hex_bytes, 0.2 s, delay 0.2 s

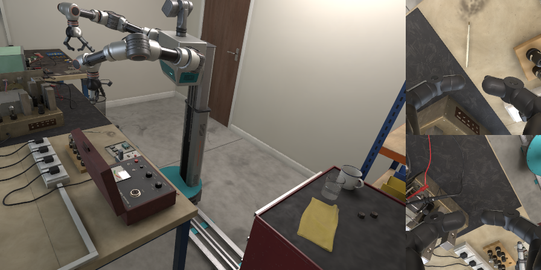R -749 439 1709, 0 100 0, 98 0 18, 15, tips 0 -17 129, 23 99 132, 0 15 131, -23 103 129. L -528 626 1371, 0 100 0, 8 0 -100, 17, tips 0 18 129, 23 -101 131, 0 -16 131, -23 -101 131. Base. Camera 1682, 6 48 87, 99 -11 0

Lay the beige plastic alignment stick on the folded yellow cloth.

800800800800800800E0A8008008008008008008008008008008008007FF800809800800800DD1800800800800800800800800800800800800800800800
